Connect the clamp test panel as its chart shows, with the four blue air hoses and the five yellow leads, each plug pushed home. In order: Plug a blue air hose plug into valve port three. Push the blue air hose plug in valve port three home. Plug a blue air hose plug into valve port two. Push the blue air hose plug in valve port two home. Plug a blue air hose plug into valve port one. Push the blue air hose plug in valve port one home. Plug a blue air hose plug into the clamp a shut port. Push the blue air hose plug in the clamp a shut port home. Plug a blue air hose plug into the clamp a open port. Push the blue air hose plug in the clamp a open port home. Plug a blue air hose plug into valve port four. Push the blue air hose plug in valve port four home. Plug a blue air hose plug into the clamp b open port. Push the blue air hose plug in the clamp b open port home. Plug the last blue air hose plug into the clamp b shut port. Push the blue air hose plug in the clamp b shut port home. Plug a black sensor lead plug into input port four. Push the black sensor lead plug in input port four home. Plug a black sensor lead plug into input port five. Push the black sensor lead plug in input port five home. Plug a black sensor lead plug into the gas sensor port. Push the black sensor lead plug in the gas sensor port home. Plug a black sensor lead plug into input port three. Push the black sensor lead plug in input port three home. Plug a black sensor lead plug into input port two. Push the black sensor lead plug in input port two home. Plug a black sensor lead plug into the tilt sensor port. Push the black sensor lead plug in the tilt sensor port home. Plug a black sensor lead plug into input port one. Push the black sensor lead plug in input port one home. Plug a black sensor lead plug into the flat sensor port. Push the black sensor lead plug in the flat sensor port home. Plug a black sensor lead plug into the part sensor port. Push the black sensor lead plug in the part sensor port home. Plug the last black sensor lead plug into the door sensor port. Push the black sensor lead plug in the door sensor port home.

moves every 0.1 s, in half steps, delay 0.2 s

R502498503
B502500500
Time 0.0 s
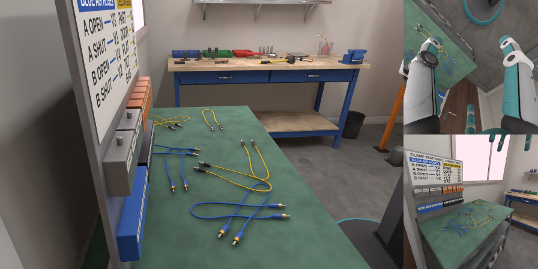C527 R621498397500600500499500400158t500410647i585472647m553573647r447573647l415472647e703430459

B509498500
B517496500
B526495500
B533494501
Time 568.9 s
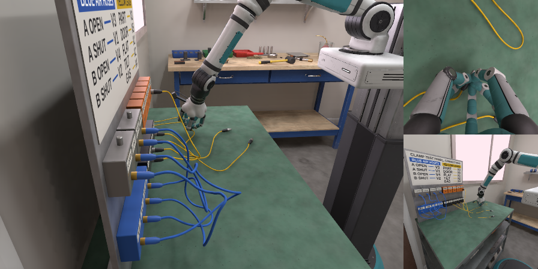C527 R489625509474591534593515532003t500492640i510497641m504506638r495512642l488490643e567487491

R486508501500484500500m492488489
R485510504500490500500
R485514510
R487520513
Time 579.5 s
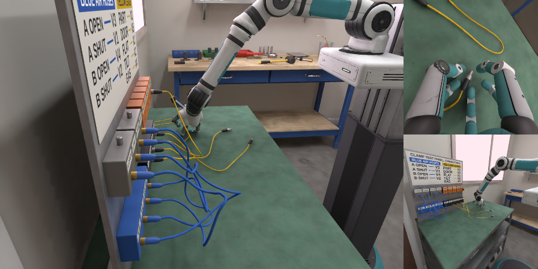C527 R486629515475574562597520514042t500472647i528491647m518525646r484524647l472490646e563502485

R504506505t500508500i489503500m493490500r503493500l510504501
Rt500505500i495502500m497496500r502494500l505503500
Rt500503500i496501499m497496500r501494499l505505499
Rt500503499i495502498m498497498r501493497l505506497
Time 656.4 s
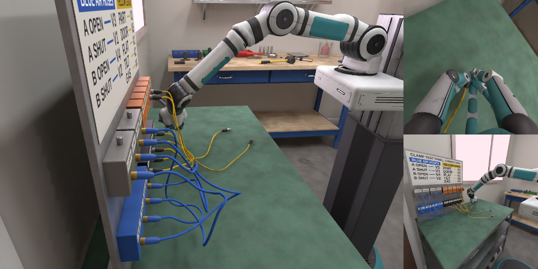C527 R471622501479574563597521509004t500492644i509498644m505507643r496514645l489492645e565515479

R502534503r510478484
R502524503t500509494i485504490m493489491r508483489l515509489
Rt500503498i495502497m497496497r503494497l505503497
R504496502t500499500i501500500m500501500r499500500l499500500
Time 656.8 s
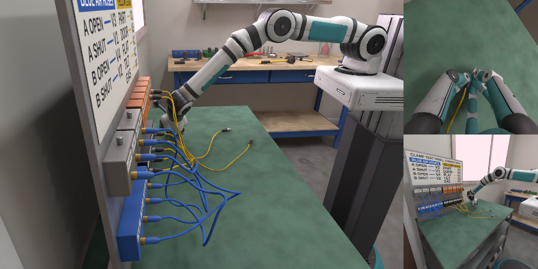C527 R471629502479574564597520509005t500492644i509498644m505507643r496514645l489492645e564520479

R501482502r499500500
R500476503m500500499r500500499
R502480503t500498500i502499500m501502500r499499499l499501500
R502488503t500492501i506498501m505506502r495501500l495501500
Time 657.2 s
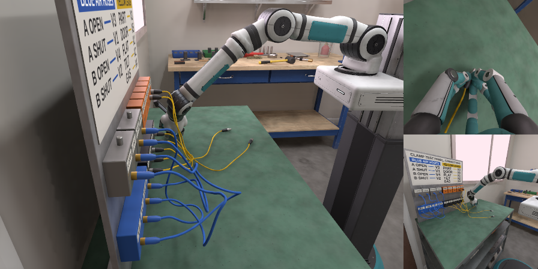C527 R471628502479574563597521509010t500490645i511497645m506509644r495517647l486491646e564520479

Rt500488502i510496501m508510503r493504500l491500500
Rt500486502i513495501m510512503r490507500l486500500
Rt500486501i514495501m509512502r489510500l484498500
Rt500489500i512496501m507510501l488498500
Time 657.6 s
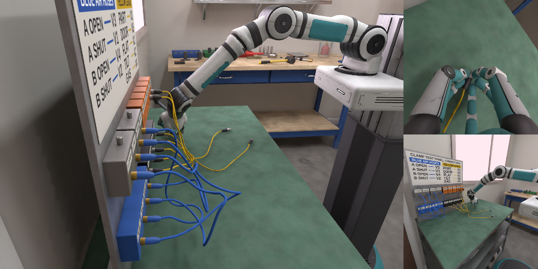C527 R471626502478574563597521509020t500483646i516495646m509514645r491518647l482491646e565518479

R501502502t500493500m504506500r495504500l495499500
R501506502
R503506500m501501500
hold
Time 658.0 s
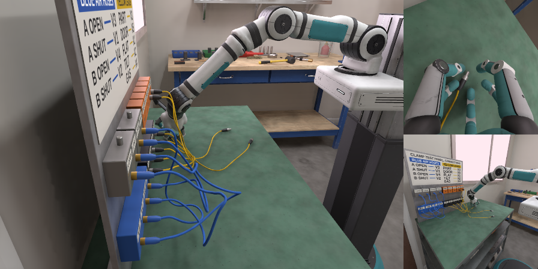C527 R471626502479574563597521509048t500469646i530490647m518526647r481527646l468489646e565519479

hold
hold
R502498503
R500500500500498500500
R496502495
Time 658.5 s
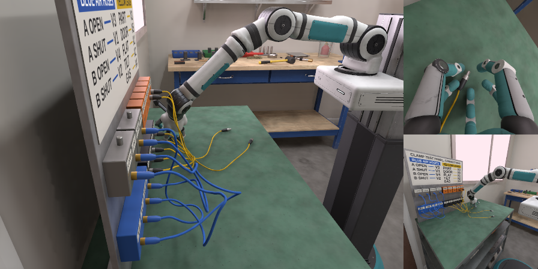C527 R471628502479574563597521509049t500467647i531490647m519527647r480527646l468490646e564519479

R495504494500498500500
hold
hold
R502502503
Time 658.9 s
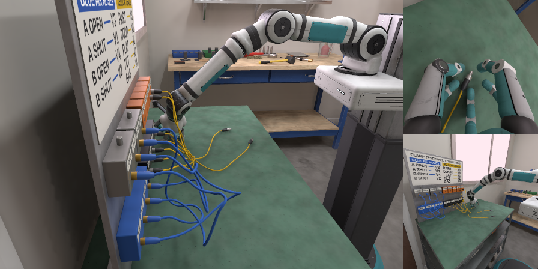C527 R470628501478574563597520510049t500467647i531490647m519527647r480527646l468490646e564521478

R502504503t500504500i496501500m498497500r502498500l502501500
R502506503t500507500i493502500m496494500r504495501l505502501
R502510503t500510500i490503500m494492500r505493501l508503501
R502512503t500511500i489504500m493491500r506491501l510504501
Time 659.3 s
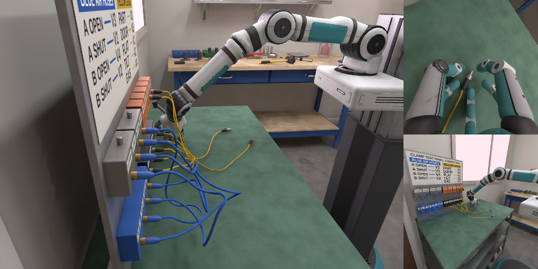C527 R470629500478574563597520510046t500469647i530490647m518526647r482526646l470490646e564521478

R502510506t500511500i488504500m493490500r505490500l510504501
R502508506t500511500i489504499m493490500r505490500l510505500
R504506505t500505500i494502499m497495500r498499500l504503500
R504504505t500504499i495502499m497495499l505504499
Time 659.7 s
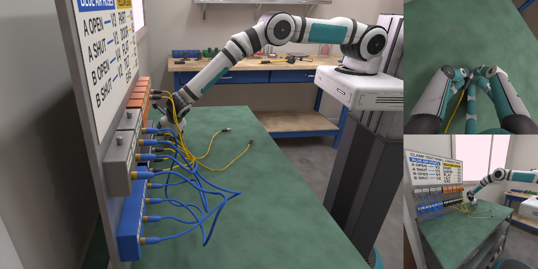C527 R470630500478574563597520510022t500482647i518494647m511516647r490517647l482492647e564523478

Rt500502498i496501498m498497497r500494497l504505497
Rt500507495i489503493m493491493r505487494l511507493
R505492503t500513492i482506487m489485487r511480488l519510487
R505474503t500519488i475508480m485479481r515473480l527513479
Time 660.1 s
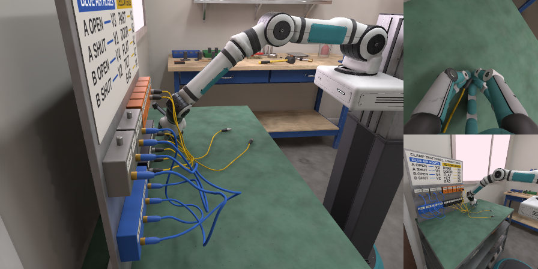C527 R470631500478574563597521510013t500488646i512496646m507510646r492516646l486492647e564523478

R503458500t500521485i472509476m484477477r516470475l530516474
R503454500t500519486
R501464502t500517487i474508478m485478479r514472476l527516476
R501482502t500514490i478507483m487481483r512476481l523514481
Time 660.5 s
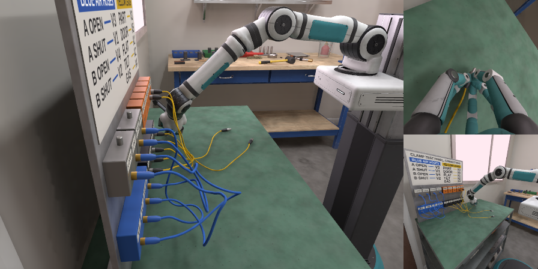C527 R470625501478574563597520510004t500492643i508498643m504507643r496513645l489491645e565519479

Rt500510493i482505488m490486488r509480486l519512486
Rt500506496i487504492m493490492r506484490l514510490
Rt500505497i489503493m495492494r504486492l512509492
R517490499500496497500t500506496i488504492m494491493r505484491l513510491
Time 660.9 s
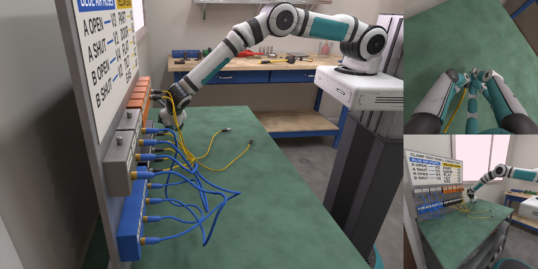C527 R470622500478574563597520510004t500492643i509498644m504507643r496514645l489491645e565516479

R545480495501490492500t500508496i487504492m493490493r506483490l514510490
R565470492502486486500t500509495i486505491m492489492r507482489l516511489
R577466488502484483500i485505490m492488491r508481488l517511488
R579466484500480484500t500510493i483505488m491486489r509480487l518512487
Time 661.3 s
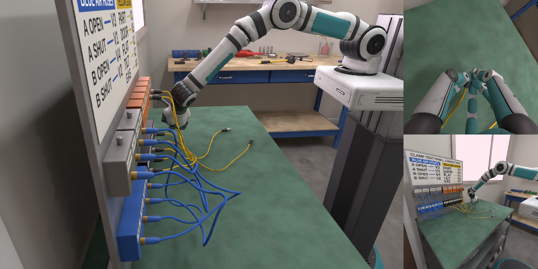C527 R476620500478575563597516515005t500491644i509497644m504507643r496514645l488491645e567510478

R579464481500478484500t500511493i482506487m490486488r509479486l519512486
R576462476499476486500t500512492i481506486m490485487r510478485l520512485
R570460473499476488500t500512492i480506486m489484487r510478484l521513484
R565458467500474490500t500513491i479506485m488483486r511477483l522513483
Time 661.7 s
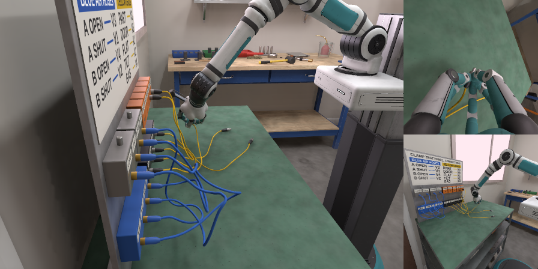C527 R493613495476577560595505531004t500492644i509497644m504507643r496514645l489491645e575493477

R563456461498472491500i479507484m488483485
R560454456497470492500
R558454454495470494500
R551454452495468497500i480506485m489484486
